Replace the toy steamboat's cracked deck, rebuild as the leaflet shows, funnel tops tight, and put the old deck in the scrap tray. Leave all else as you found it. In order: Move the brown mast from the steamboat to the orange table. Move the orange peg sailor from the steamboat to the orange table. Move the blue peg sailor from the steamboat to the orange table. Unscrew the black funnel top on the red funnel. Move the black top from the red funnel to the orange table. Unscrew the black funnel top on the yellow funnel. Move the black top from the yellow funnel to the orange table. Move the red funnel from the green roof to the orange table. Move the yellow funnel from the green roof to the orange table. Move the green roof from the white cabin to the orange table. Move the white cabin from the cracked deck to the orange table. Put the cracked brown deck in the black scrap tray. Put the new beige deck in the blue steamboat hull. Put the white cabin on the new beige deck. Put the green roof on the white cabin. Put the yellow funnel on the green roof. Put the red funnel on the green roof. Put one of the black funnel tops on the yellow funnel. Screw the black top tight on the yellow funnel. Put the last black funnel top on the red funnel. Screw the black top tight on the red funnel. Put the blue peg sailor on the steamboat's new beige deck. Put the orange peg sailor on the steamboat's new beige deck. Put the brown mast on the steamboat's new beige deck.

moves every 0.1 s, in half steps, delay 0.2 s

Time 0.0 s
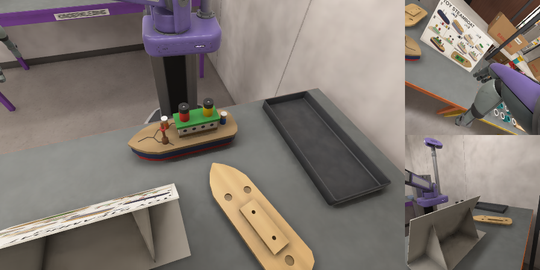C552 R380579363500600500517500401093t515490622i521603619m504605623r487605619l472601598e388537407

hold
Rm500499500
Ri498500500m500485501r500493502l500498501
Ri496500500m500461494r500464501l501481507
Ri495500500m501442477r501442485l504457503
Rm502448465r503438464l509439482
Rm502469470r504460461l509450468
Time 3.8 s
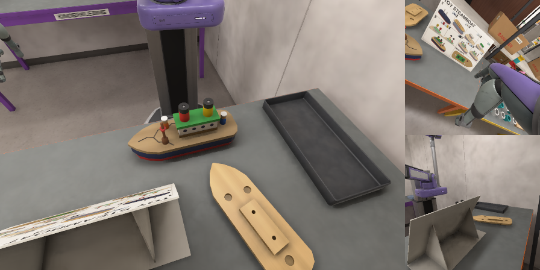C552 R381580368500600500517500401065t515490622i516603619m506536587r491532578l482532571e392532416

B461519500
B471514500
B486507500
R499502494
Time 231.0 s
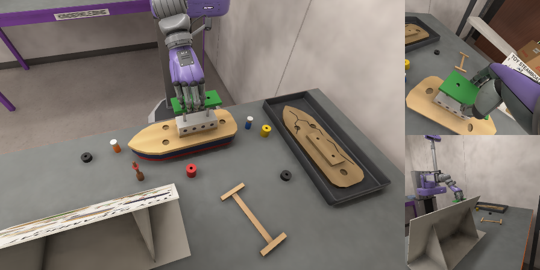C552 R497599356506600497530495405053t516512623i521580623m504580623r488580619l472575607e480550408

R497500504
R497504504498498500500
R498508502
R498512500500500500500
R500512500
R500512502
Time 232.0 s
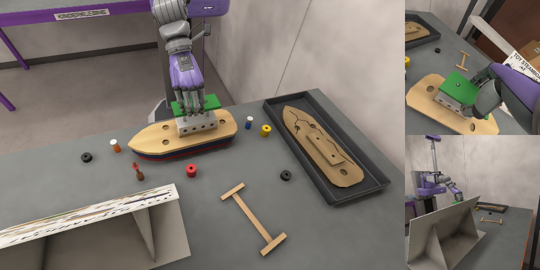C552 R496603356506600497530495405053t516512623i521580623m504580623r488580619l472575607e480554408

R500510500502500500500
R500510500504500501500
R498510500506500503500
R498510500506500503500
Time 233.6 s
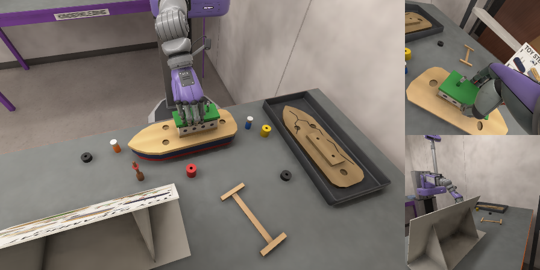C552 R496613356505600502530500405053t516512623i521580623m504580623r488580619l472575607e480560406

R498508500
R498504502
hold
hold
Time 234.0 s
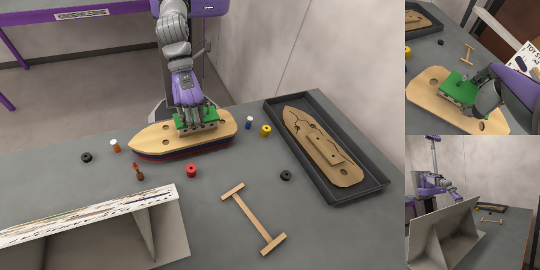C552 R496615356505600502530500405053t516512623i521580623m504580623r488580619l472575607e480562405

Rt499511499i500493500m500496500r500498500
R498502502t500499500i500499500m500499500r500499500
Ri500501500m500501500r500501500l500501500
Rt500499500
Ri500501500m500501500r500502500l500502500
Rt500499500i500501500m500501500l500502500
Rt500495500i500505500m500505500r500505500l500505499
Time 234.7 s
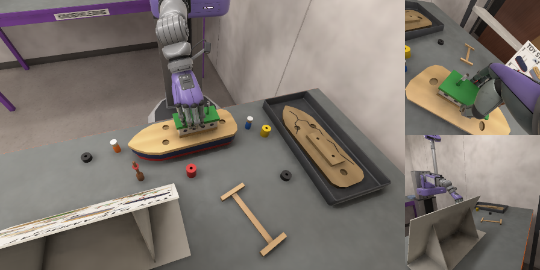C552 R496615356505600502530500405057t516511623i521582623m504582623r488582619l472576607e480562406

Rt499492499i500508500m500508500r500508500l500509498
Rt499492499i500509499m500510500r500510500l500512497
Rt499496499m500506500l500511497
Rl500508497
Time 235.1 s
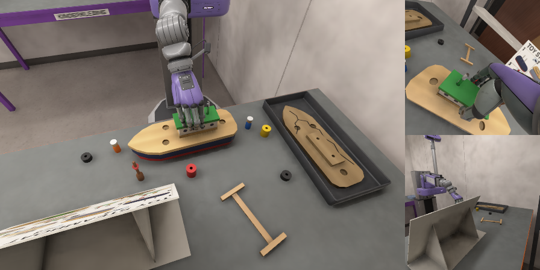C552 R496615356505600502530500405071t515503622i521590623m504589623r488589620l472585605e480562406

R500488500
R500470500
R500452502
R498440502
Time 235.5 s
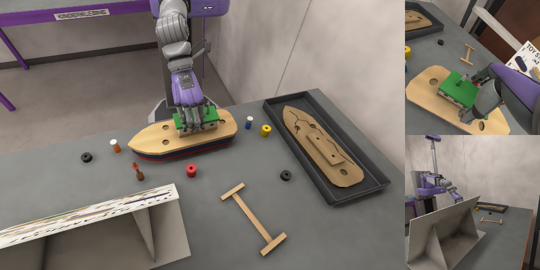C552 R496613356505600502530500405075t515502622i521592622m504592623r488593620l472593603e480560406

R504436503
R510436502
R536456506500500502500
R571490511
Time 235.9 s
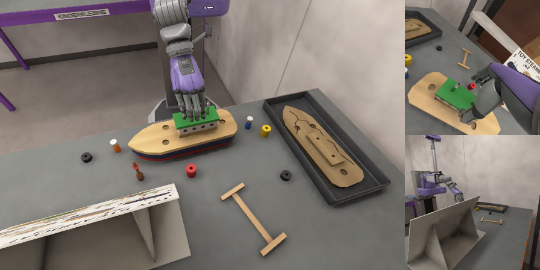C552 R497601356505600502530500405075t515502622i521592622m504592623r488593620l472593603e481551406

R601520514498500502500
R609536516498500502500
R609540516
R609546516500500502500
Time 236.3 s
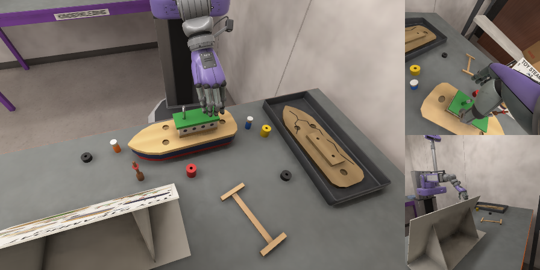C552 R515603358503600501530500405075t515502622i521592622m504592623r488593620l472593603e496552408

R607548515
R603550515498500502500
R601554514498500502500
R599560514
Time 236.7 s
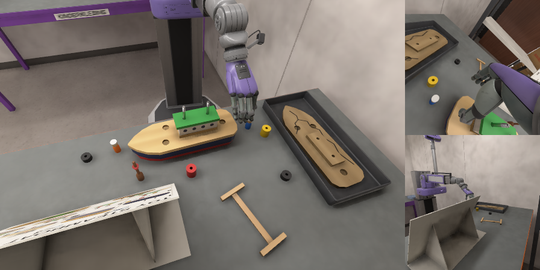C552 R536613361501600500530500405075t515502622i521592622m504592623r488593620l472593603e515560409

R585564512
R563566510500500500500
R537558508
R517540505
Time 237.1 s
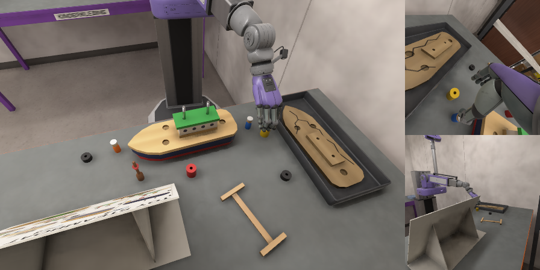C552 R554626363500600500530500405075t515502622i521592622m504592623r488593620l472593603e530571410

R504520501
R498508500
hold
hold
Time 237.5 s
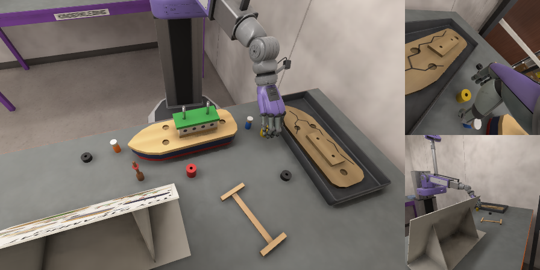C552 R556632363500600500530500405075t515502622i521592622m504592623r488593620l472593603e532576410

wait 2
R498498502i500501500
Rt500497501i500504499m500503500r500494500l500499501
Rt500493501i501507498m501507500r500472496l501484504
Rt500490500i502509497m502510500r501453482l505460498
Rt500491500i502508498m502510500r503449466l509446479
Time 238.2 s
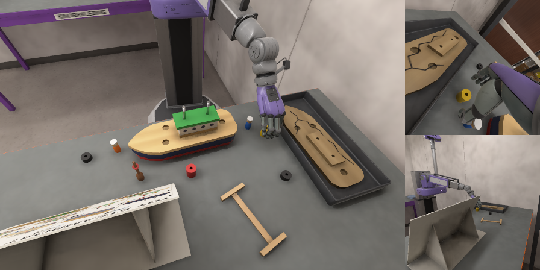C552 R556632363500600500530500405081t515499622i522596621m504595623r488585620l472590604e532576410

Rr504466468l508458470
Rl505477471
Rl503493485
Rr500498497l502499493
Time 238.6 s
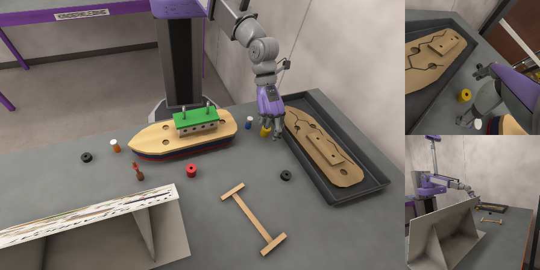C552 R556632363500600500530500405093t515491622i524603619m506604623r491534586l480535580e532576410

R498500502t500503500i500497501m500497500r500498493l501499495
R498504502t500507500i500494502m500494500
R498508500t500510500i500491503m500490500
R498510500t500510500i500490503m500489500
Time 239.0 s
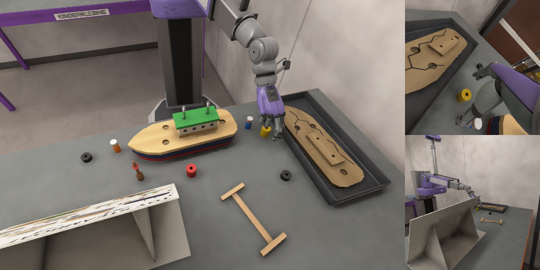C552 R556632363500600500530500405093t515493622i524601620m506602623r491532580l482532571e532576410

R496510499t500510499i500489502m500489499
R496510501t500510499i500489501m500490499
R498510502t500510500i500489501m500489500
R498510502t500508500i500489500m500489500
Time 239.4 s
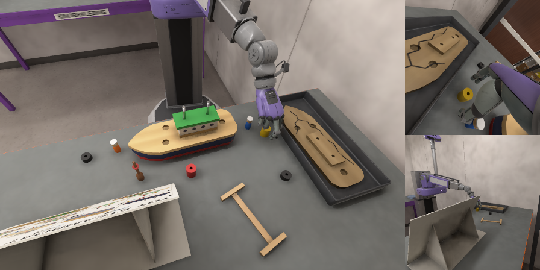C552 R556635363500600500530500405068t515506622i523588623m506589623r491531578l481532570e532578410

R498510500t500507500i500495500m500495500
R496508499t500506500m500495500
R498506502t500501500i500499500m500499500
R498502502t501500500i500496500m500495500r500499498l501500499
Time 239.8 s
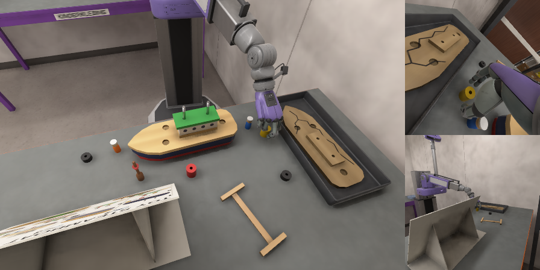C552 R556637363500600500530500405049t515515622i524579623m506580623r491531578l481532570e532580410

Rt500497500i500499500m500499500r500500499l501500501
Rt500501500i500499500
Rt500503500i500499500m500499500
Rt500501500i501500500m500501500
Ri501500500m501500500
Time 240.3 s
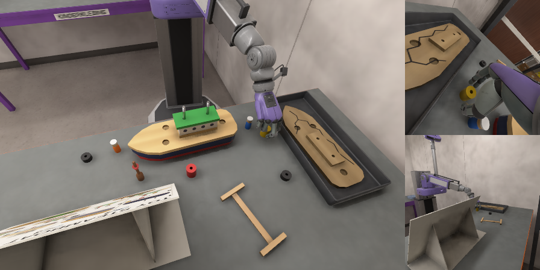C552 R556637363500600500530500405047t515515622i524577623m506577623r491531578l482532570e532581410

Rt500501500i500501500m500501500
Rt500502500
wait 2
R498500502t500503500i500496500m500497500
Rt500505500i500495500m500495500
Ri500495500
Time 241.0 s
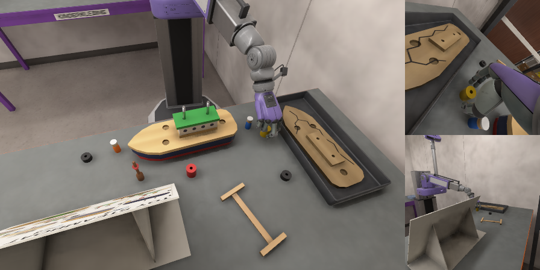C552 R556638363500600500530500405043t515518622i524576623m506577623r491532578l482532570e532581410

Rt500504500i500494500m500495500
Rt500504500i500494500m500495500
Rt500504500i500494500
Rt500504500i500494500m500495500
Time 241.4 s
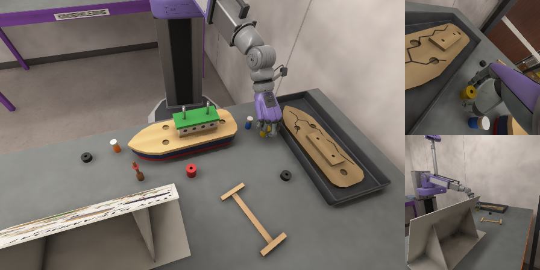C552 R556638363500600500530500405031t515523622i524569623m506570623r491532578l482532570e532581410

Rt499505500i500494500m500495500
Rt499500500i500499500
hold
Rt501509498i499495499m500498499l500500499
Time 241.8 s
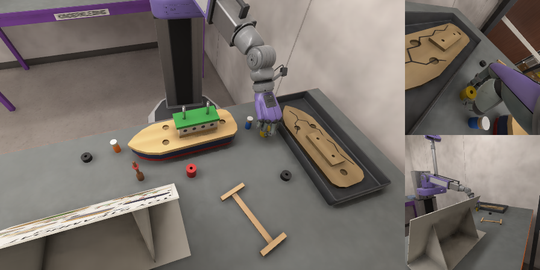C552 R556638363500600500530500405025t515525623i524565623m506566623r491532578l482532570e532581410

Rt502517495i499491498m500495498r500499496l501500497
Rl502499496
Rm500494497r500499496l502500496
Ri498491498r500499496l502500496
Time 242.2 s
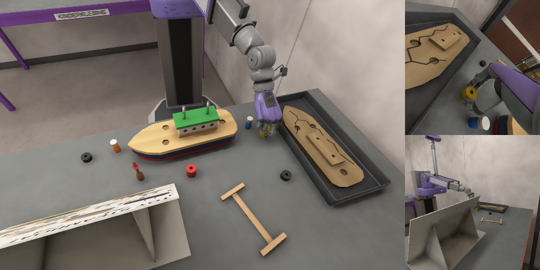C552 R556638363500600500530500405023t515527622i524564623m506565623r491531576l482531568e532581410

R496488499m500493498r500499496l501499496
R496472499t502515496r500499496l501499496
R484446499i499490498r500499496l501499496
R468424499498500502500t503516495m499492497r500499496l501500497
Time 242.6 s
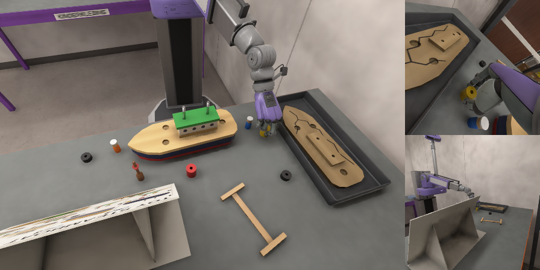C552 R556636363500600500530500405023t515527622i524564623m507565623r491530572l483530562e532579410

R450410498r500499496l501500497
R436410496t503518494r500499496
R428414494t503520494i498490498m500492497r500500496l500501498
R420418493r500500496
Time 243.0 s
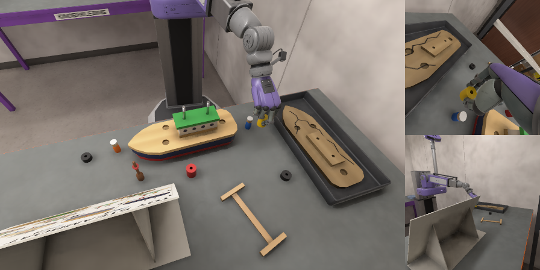C552 R547619362499600499530499405022t515526622i525563623m506564622r492529568l484530558e524566411

R416422494498500500500
R414424494r500500497
R412428494498500502500
R410430492
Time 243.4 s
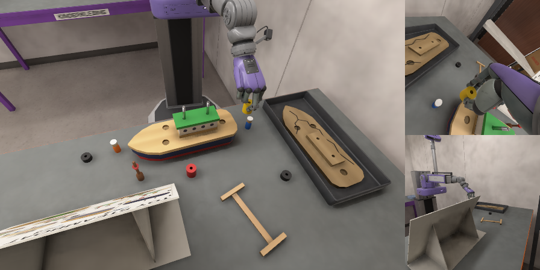C552 R531604361500600498530498405022t515527622i525563623m506564622r492529565l483531557e511553411

R408436491
R406446493500500502500
R418468495
R444500495498500502500
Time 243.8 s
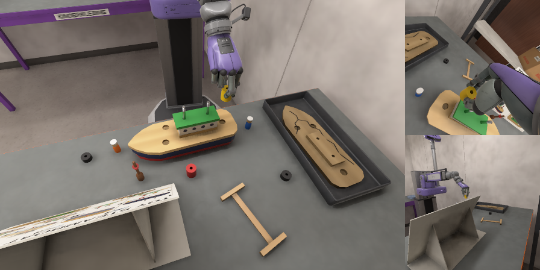C552 R513591360499600497530498405022t515527622i525563623m506564622r492529565l483531556e496543411

R470522497
R490526500
R496516501t504520493i497489497r500500498
hold
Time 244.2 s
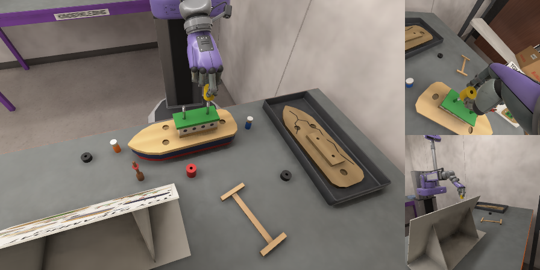C552 R505593359498600496530497405022t515527622i525563623m506564622r492529565l483531556e490545411

R500502502
hold
hold
hold
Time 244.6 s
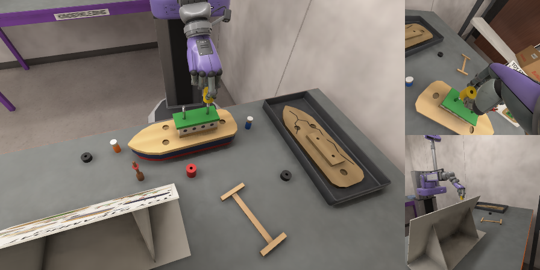C552 R505594359498600496530497405022t516527622i524564623m506564622r492528565l483531556e490546411

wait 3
R496500501500500498500
R496504501501500496500
R496508501
R498510502
R500508502
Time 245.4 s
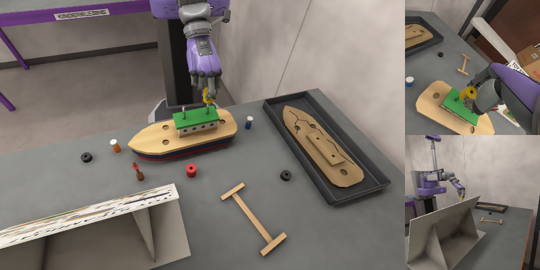C552 R505595359500600497530497405022t516527622i524564623m506564622r492528565l483531556e490547411

R500508502
R498510502
R498510502t502519493
R498510502
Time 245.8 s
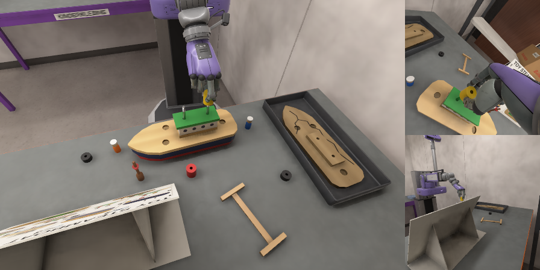C552 R505597359500600497530497405022t516527622i524564623m506564622r492528565l483531556e490548411

R500510502
R500510502
R500510500
R498510500
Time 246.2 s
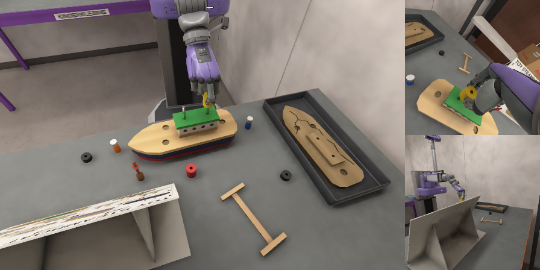C552 R505600359500600497530497405022t516527622i524564623m506564622r492528565l483531556e490550411

R498510500502500498500
R496510499505500497500
R496510499
R498510500502500498500
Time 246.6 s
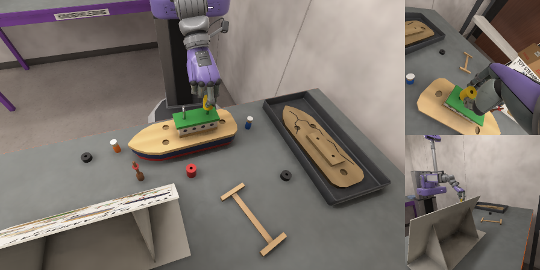C552 R505602359500600498530498405022t515527622i524564623m506564623r492528565l483531556e489552410

R498508500
R498508500
R498508502
R500510502
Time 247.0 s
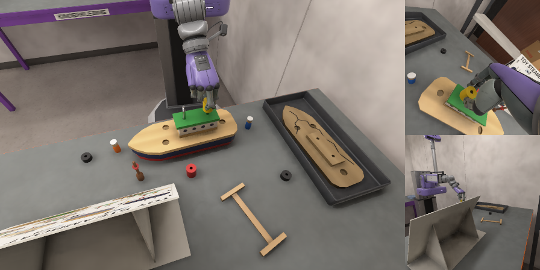C552 R505604359501600499530499405022t515527622i524564623m506564623r492528565l483531556e489553410

R500510502
R500510500t501519494i499489497
R498510500
R498510502
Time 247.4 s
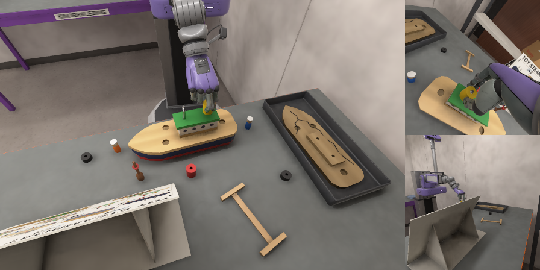C552 R505606359502600499530499405022t515527622i524564623m506564623r492528565l483531556e489555410

R498508502
hold
hold
hold
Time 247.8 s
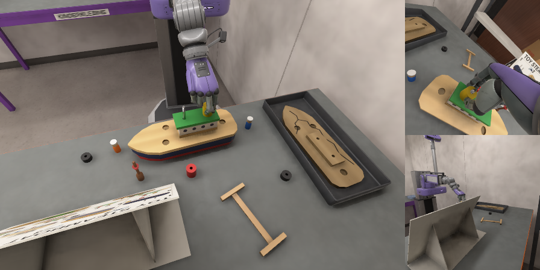C552 R505608359502600499530499405022t514527622i525563623m506564623r492528565l483531556e489557410

Rt504519494
hold
hold
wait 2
Rt502512497i498493499m500495498r500500499
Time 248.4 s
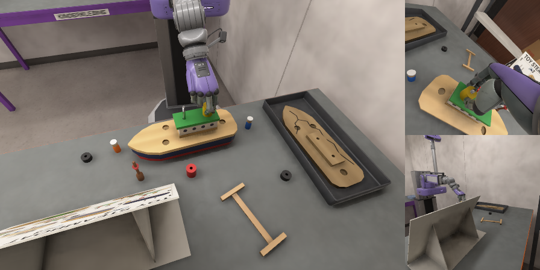C552 R505608359501600499530499405022t515527622i525564623m506564623r492528565l483531556e489557410

Rt500502500i500499500m500499500r500500499l500500501
Rt500499500i500501500m500501500r499500500l500500499
Rr499500500l501500500
Rt500499500i500501500m500501500r500500499l501500500
Ri500501500m500501500r501500500
Rt500496500i500504500m500504500
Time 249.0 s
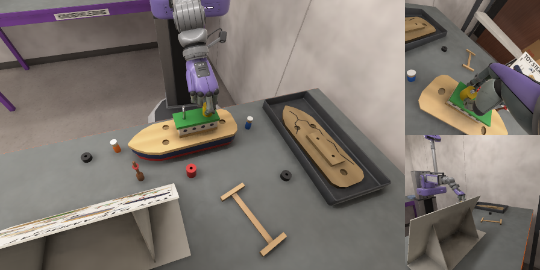C552 R505609359501600499530499405026t514525622i525565623m506566623r492528565l483531556e489557410

Rt501493500i500510500m500509500r500501504l500500506
Rt501493500i499511500m500510500r499501506l499500505
Rt500496500i499508499l499500509
Rt500499500l499500505
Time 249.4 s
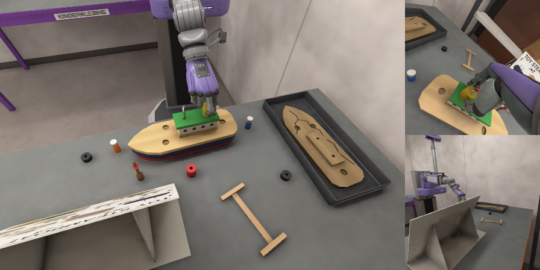C552 R505609359501600499530499405040t515519622i525574624m506574623r492529568l483531560e489557410

Rr500501503l500500506
R500494502r500501503l500500505
R498478500r500501503
R498460500r500501503l500501502
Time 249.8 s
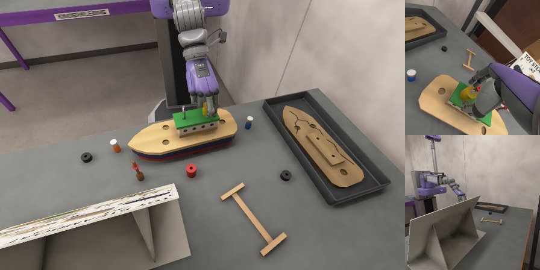C552 R505608359502600499530499405044t515518622i524577623m506577623r492530574l482531566e489557410

R498446500r500501503l501501502
R497442493500506500500
R490448474502522500500l500501502
R482468450502540500500
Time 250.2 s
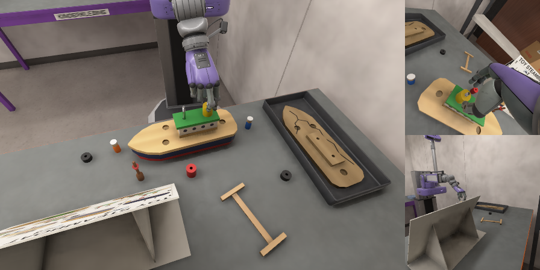C552 R505599358501600499529499404044t515518622i524577623m506577623r492531577l482531569e489549409

R476502433500552502500
R474534425500558502500
R474554423500560502500
R474564423500560502500
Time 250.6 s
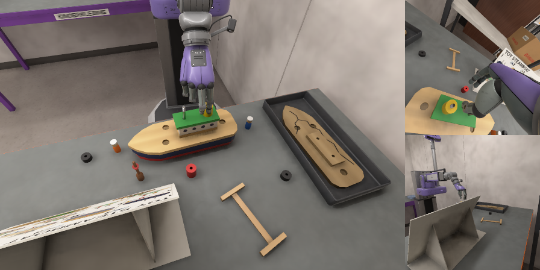C552 R501598347501600500497500400044t515518622i524577623m506577623r492532578l482532570e493548399

R475572427498560502500
R477580431500556502500
R477586440500550502500
R482588450500540502500
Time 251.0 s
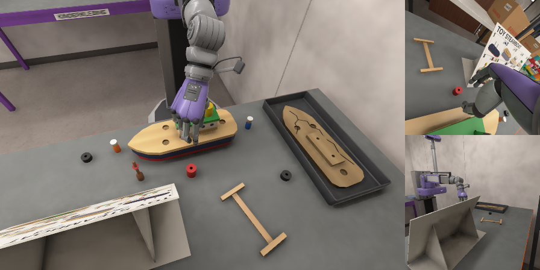C552 R496612332501600501458501409044t515518622i524577623m506577623r492532578l482532570e499560383

R487582469500526502500
R492568485500514502500
R497544495
R498524500
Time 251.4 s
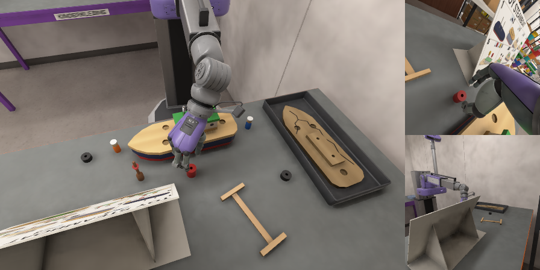C552 R493628324500600501440501420044t515518622i524577623m506577623r492532578l482532570e502573373

hold
hold
hold
hold
